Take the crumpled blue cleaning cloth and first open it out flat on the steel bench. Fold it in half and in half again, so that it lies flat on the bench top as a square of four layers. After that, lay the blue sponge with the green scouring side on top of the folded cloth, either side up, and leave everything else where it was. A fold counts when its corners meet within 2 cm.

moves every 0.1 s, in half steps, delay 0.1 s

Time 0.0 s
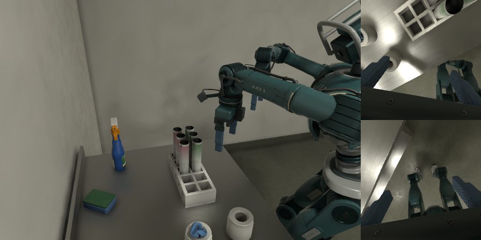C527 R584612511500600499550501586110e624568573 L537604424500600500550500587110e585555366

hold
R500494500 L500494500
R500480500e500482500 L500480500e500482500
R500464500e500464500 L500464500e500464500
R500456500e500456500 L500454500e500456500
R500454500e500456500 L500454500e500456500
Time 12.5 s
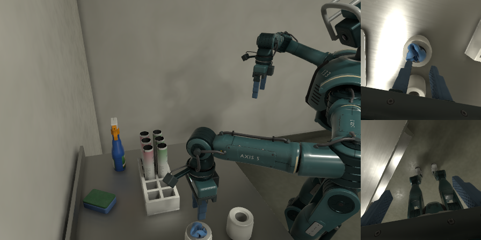C527 R584598511500600499550501586110e624555573 L513630376500600500474500596033e586574356

hold
R501500498
R502502494496502499500
R506502485491502496500
R508504475486504492500e498502499
R511504466480508490500e498502499
R514500454475510488500e499506502
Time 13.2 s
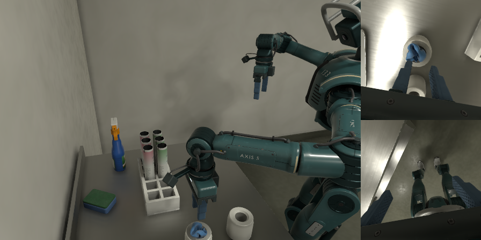C527 R586599506504600491553506585110e623555573 L513630376500600500474500596033e586574356

R517498444470514484500e496508499
R518494436464518477500e497512501
R519484430459520473500e497512501
R519474424456524470500e496516500
R514462420453530467500e499516504
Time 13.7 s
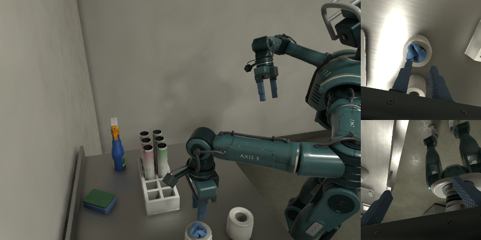C527 R591596489518589458568520570110e622558573 L513630376500600500474500596033e586574356

R506450419449536461500e499520504
R495438423447540454500e497526503
R483424429446542447500e496522500
R464416437446546440500e496524500
R444414450446550434500e496528500
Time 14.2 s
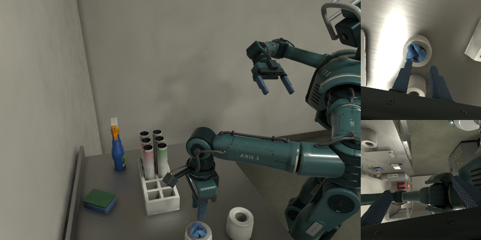C527 R589579468524547415595509531110e621563574 L513630376500600500474500596033e586574356

R426414469446552428500e497524501
R406422487448554424500e499522502
R393434506451552421500e499524502
R386446522452548424500e499522502
R387458536455546427500e501514503
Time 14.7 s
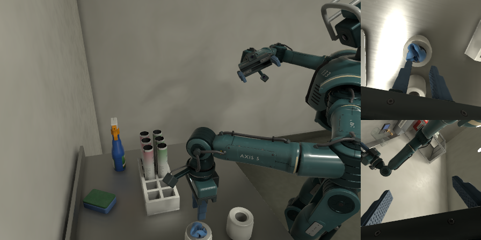C527 R565559464489494401584446494110e621568573 L513630376500600500474500596033e586574356

R388476547460544427500e501514503
R390494556462542425500e500512504 Le497502501
R399516562465540424500e503508503
R407540563468538423500e503510503
R421554560469534424500e501510503 Le500498500
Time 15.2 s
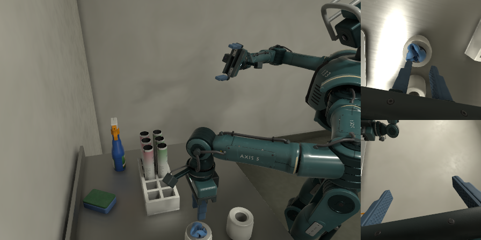C527 R535558478442486420525403500110e621571574 L513630376500600500474500596033e586574356

R438568555471530425500e500508500
R453578550474528423500e502510501 Le498504499
R468580543476524424500e500508500 Le498500499
R487584534478518429500e499510502
R501582526479516432500
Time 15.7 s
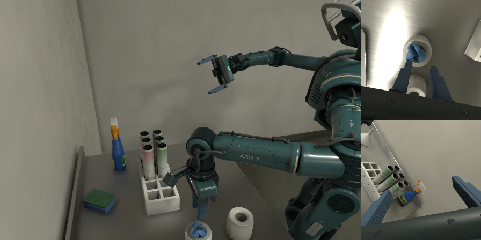C527 R522578492423518438458414527110e621573574 L513630376500600500474500596033e586574356

R512578520480514434500
R522570511481510439500
R528560505482506442500
R532550502483504449500e498500499
R533542498486502454500e500500500
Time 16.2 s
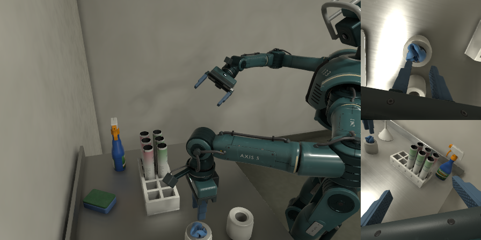C527 R528597495438549439422458546110e621576574 L513630376500600500474500596033e586574356

R532532495488502459500e500500500
R530524494488500465500e500500500
R527520496490498470500
R523514496492498477500
R517510494494500483500
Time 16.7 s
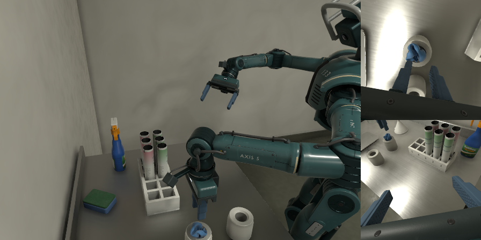C527 R536605494456560433413492550110e621576574 L513630376500600500474500596033e586574356

R511506498498500489500
R505502498
R500500500498500499500
R500500500
R500500500500500500500
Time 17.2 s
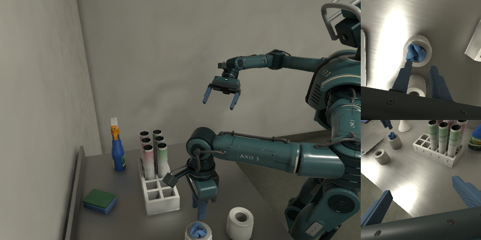C527 R538606494461561431413500550110e621577574 L513630376500600500474500596033e586574356

hold
R500500500 L500506500500500500497
L500524500
L500538500
L500544500
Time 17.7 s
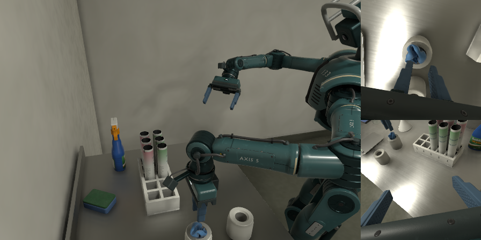C527 R539606494461561432413500550110e621577574 L513634376500600500474500596030e586574356

L499542502500500500495
L501540503
L502534501
L500518500
hold
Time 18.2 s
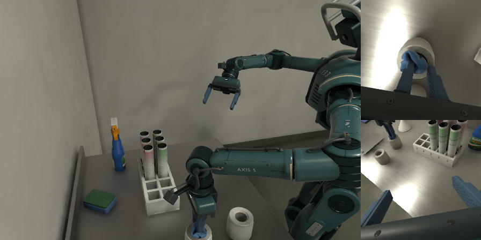C527 R538606494461561432413500550110e621577574 L513644377500600500473500596025e585575357

hold
L500500500500500500476
hold
hold
hold
hold
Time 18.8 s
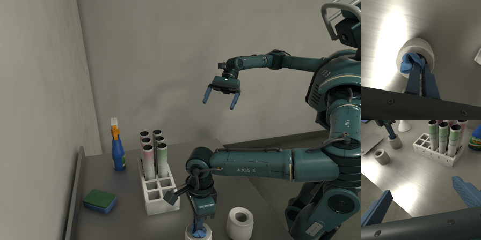C527 R538606494461561432413500550110e621577574 L513644377500600500473500596003e584575357

hold
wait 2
L500474500
L500448500
L499434502
L499432502
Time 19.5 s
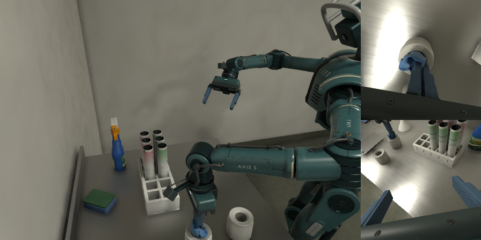C527 R538606494461561432413500550110e621577574 L513639377500600500474500596003e585574357

L498432499
L498434499
L500436500
L499436502
L500436504
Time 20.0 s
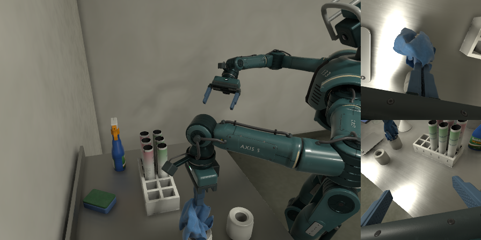C527 R538606494461561432413500550110e621577574 L513620377500600500474500596003e585574357

L503438508
L509436516499504502500
L514434529500510506500
L523436545498516510500
L531438559498520512500
